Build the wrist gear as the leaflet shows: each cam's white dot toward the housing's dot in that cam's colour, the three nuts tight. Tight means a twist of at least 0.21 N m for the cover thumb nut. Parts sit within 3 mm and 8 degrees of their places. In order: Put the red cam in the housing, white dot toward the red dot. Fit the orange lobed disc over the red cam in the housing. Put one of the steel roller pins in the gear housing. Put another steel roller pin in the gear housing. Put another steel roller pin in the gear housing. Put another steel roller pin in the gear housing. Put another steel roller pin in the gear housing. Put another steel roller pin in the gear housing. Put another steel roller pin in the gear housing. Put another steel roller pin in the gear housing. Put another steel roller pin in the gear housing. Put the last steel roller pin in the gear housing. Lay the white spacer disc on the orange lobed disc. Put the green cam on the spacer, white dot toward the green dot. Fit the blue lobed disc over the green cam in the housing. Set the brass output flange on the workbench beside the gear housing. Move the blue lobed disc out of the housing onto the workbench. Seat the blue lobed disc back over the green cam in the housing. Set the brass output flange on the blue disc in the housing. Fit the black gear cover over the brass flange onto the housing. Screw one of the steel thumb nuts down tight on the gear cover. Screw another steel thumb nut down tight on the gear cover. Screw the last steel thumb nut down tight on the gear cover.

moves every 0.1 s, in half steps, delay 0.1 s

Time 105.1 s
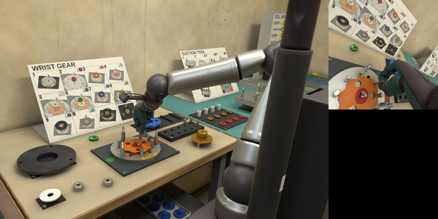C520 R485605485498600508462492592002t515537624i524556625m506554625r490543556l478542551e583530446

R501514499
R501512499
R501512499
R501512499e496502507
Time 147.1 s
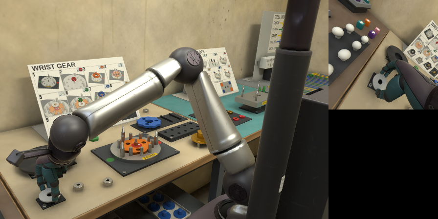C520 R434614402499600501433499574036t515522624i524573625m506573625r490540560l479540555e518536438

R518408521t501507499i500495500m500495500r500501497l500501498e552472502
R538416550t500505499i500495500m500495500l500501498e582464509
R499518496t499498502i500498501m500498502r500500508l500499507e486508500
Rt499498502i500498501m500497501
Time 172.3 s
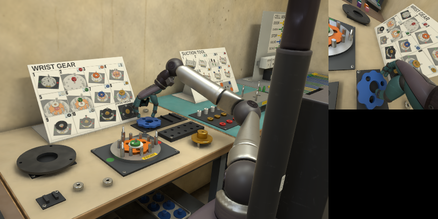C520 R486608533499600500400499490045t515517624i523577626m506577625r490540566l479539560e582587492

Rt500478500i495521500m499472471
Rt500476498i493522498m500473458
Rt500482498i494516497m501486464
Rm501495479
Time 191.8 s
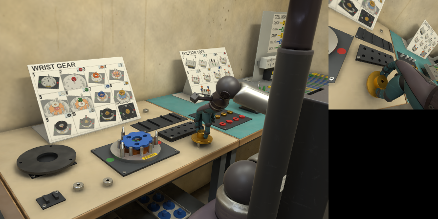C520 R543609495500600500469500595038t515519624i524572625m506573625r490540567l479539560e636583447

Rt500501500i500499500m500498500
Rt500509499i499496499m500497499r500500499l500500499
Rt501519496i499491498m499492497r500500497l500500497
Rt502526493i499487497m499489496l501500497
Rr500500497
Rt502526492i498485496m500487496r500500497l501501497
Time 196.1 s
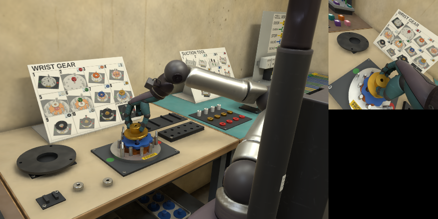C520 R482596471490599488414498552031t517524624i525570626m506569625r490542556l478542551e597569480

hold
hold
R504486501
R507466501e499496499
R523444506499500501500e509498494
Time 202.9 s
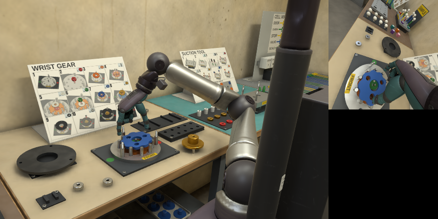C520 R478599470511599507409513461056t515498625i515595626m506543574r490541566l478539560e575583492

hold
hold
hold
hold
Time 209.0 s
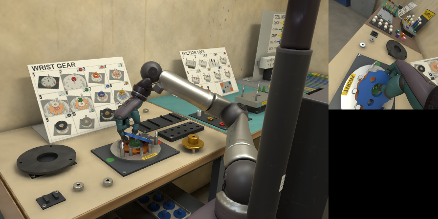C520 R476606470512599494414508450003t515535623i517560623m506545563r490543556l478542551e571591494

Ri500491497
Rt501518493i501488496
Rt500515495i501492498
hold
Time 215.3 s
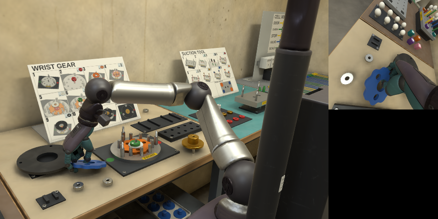C520 R447615436522595520416529454000t512550617i514580622m507545563r490543556l478542551e534570484

R500494497t500504498i499507500e496506501
R499490496t500501500i500501501
R499488496t500497501i500499501
R499488496t500494501i501498500
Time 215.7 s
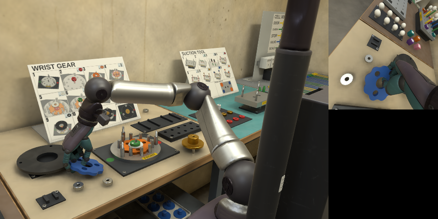C520 R447614436522595520416529454000t512552616i513585622m507545563r490543556l478542551e533571484

Rt500493501i500502500
Rt500466506i500515502m500499505r500499504l500498504
Rt501454508i501526500m500499506l500499503
Rt502454506i503522500m500500506r500498507l501498506
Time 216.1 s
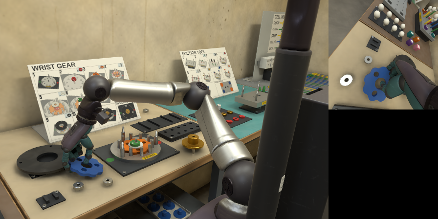C520 R446613435522595520416529454021t512532621i513593623m507544565r490542557l478541553e533570483

Rt503471501i503511498m500500506r500499503
Rt502486499i501499501m500500505l500500503
Ri499496502m500499504r500500502l500500502
Ri499496501l500500502
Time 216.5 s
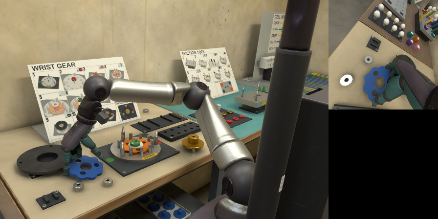C520 R446613435522595520416529454067t514494625i516606623m506544573r490541562l478540557e533570483

Rt501499500i500495502
Ri500497501r500500502
R503490500r500500502
R503480500
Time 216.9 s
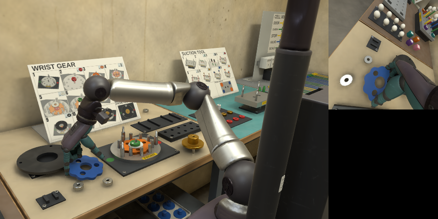C520 R446613435522595520416529454066t515492624i515602625m507543574r490541565l478539559e533570483

R499474499496500507500
R493478496489500517500
R486484494483500525500
R483490491479500530500e527542527
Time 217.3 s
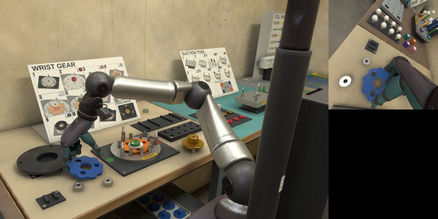C520 R445610435517597517415523454065t515492624i515602625m507543574r490541566l478539559e534570483

R482492490479500530500e525548529
R483492489477500531500e525554529
R483492489477500531500
R485492490478500532500
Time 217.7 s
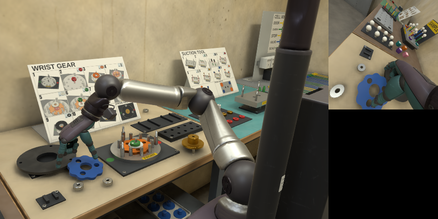C520 R441609433501600504412503452065t515492624i515602625m507543574r490541566l478539559e538576488

R485494490478500532500
R483494489477500531500
R486502491481500524500
R492514494e508542511
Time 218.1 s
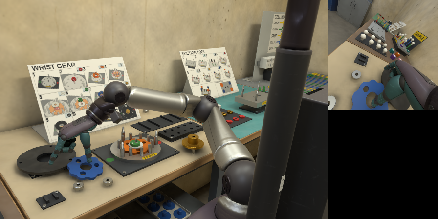C520 R438608431483598492414481453065t515492624i515602625m507543574r490541566l478539559e543585492

R497526497496500507500e504532507
R501530499
R501526499
R503520500
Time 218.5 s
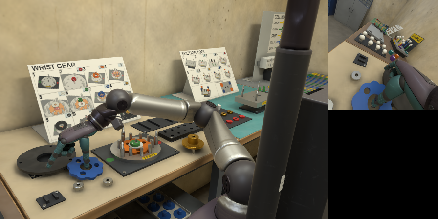C520 R436612430479597489415476454065t515492624i515602625m507543574r490541566l478539559e544591493

R504512499
R511506497
R517500494
R521500493
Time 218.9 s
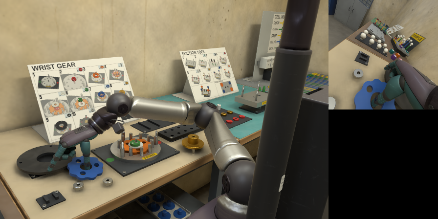C520 R437614430479597489415476453065t515492624i515602625m507543574r490541566l478539559e545592494

R523498492
R526498492
R524498493
R521498493e510504502
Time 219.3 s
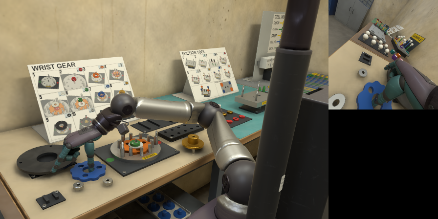C520 R441614429478597489415476454065t515493625i515602625m507543574r490541566l478539559e548591494

R517500494
hold
Rt501498499
hold
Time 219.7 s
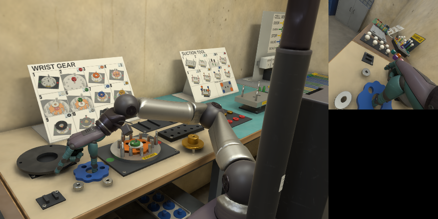C520 R443614428478597489415476453065t515493625i515602625m507543574r490541566l478539559e550592494

hold
hold
hold
R500494500t500506501i500493501
R497490500t500509502i500491502
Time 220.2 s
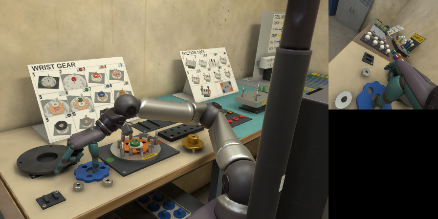C520 R443614428479597489415476453065t515492624i515602625m507543574r490541566l478539559e550592494

R497480500t500519503i500482503m500500497r500500497l501500498
R499474501500502500500t501528501i501475502
R504476507503506494500t500499500i500501500m500500501r500500501l500500501
R508486514506512489500t500502500i500498500m500501500r500500501l501500500
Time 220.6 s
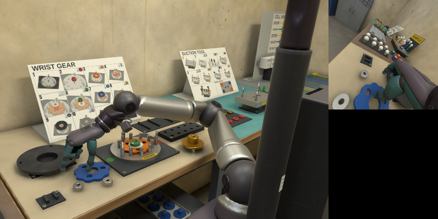C520 R443611428479597489415476454031t516515627i516579628m507543571r490541563l479539557e549590494

R513496518507516485500t499494498i499503497m500500503r500500502l500500502
R514500520507518482500t500491498i500508498r500500501
R515502521507518482500t500489498i500512498e502462490
R514500523507516482500t500490499
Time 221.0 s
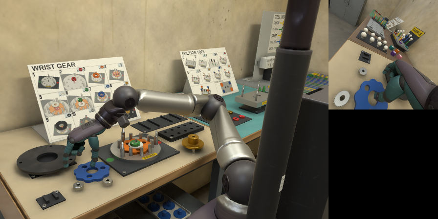C520 R445611432487599494409485461045t515505625i515588626m507543574r490540566l479539559e550584493

R514502523507516482500i500504499
R514500520507516482500
R510500513507512487500
hold
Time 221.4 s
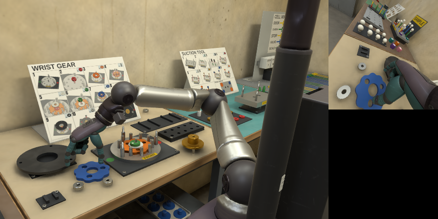C520 R447611435497600498405496469056t515498624i515595625m507543574r490540566l479539560e550578491

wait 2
R503498500
hold
R503508500
R501526499
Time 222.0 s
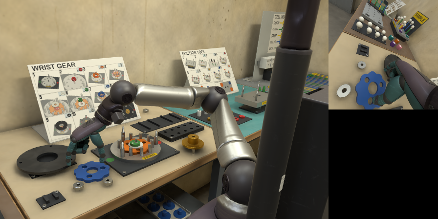C520 R447611436498600500404499471056t515498624i515595625m507543574r490540566l479539560e550575490

R501536499499500499500
R501536499e499520507
R501524499
R501514499
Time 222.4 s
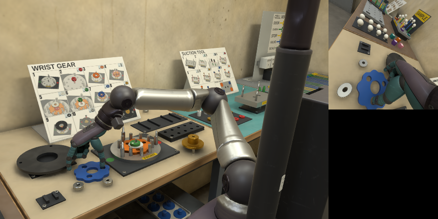C520 R447616436499600500404499471056t515498624i515595625m507543574r490540566l479539560e550577491

R503504500
hold
hold
hold
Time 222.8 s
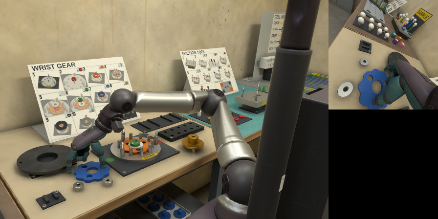C520 R447618436499600499404499471056t515498624i515595625m507543574r490540566l479539560e550578491

Rt500505500i500494500
hold
Rt500501500i500494500
Rt500501500i500498500
Rt500512501i500488501m500500498r500500499l500500499
R501498499t501524500i501479500m500500497r500500497l500500497
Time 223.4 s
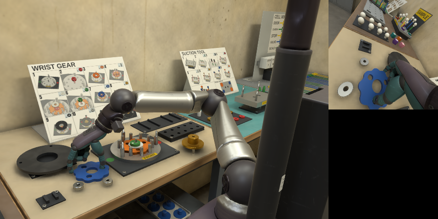C520 R447618436499600499404499471052t515500624i515590625m507543574r490540566l479539560e550578491

Rt501531498i502471497m500500497l501500497
Rm500500497r500500497
Rm500500497r500500497l501501498
Rm500500497l501500498
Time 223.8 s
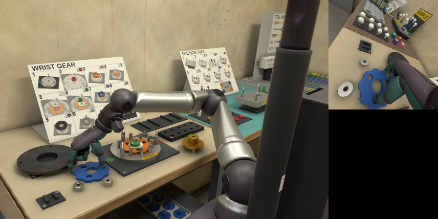C520 R447618436499600499404499471048t515503625i515588625m507543571r490540563l479539557e550578491

Rm500500497r500500497l500500498
Rt502529498m500500497r500500497l500500498
hold
R503490500m500500497r500501497l500501498
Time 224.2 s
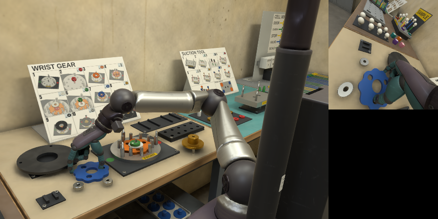C520 R447618436499600499404499471048t514503625i515588625m507543567r490540559l479540554e550578491

R503474500500498500500
R503450500500496500500
R503426503499492501500m500501498r499501499l500501499e499488496
R511408511497490500500e501488496
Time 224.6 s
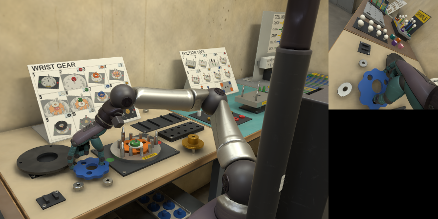C520 R448613436499600499405499470048t515503625i515588625m507543564r490541557l479541552e550577491

R522398523497488500500e509490497
R541410544499488499500m500501499r500502499e528500503
R560440564499486499500e548520512
R576470583499486499500e568538518
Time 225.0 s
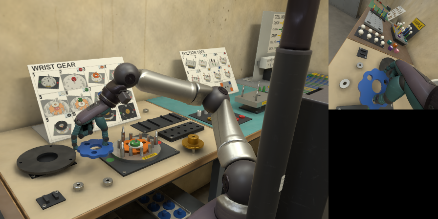C520 R451598441499600498407499463049t515503625i515588625m507545563r490543556l478542551e551575490

R583490593497486497500e575550519
R585496596497486497500e575554516
R584498594497486497500
R578504588499486499500
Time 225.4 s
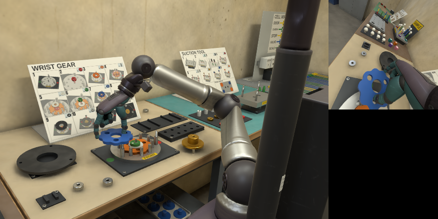C520 R465596456500600497410499456049t515503625i515588625m507545562r490543556l478542551e563582493

R570516580499488499500e558548505
R552530558499490499500
R532542536
R514540514
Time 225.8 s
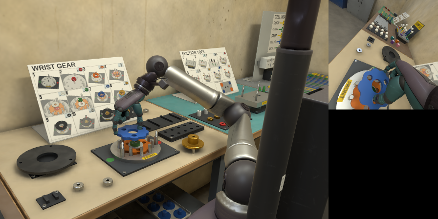C520 R475599468501600496413498450049t515503625i515588625m507545562r490543556l478542551e573590494

R506526503500498500500
hold
hold
hold
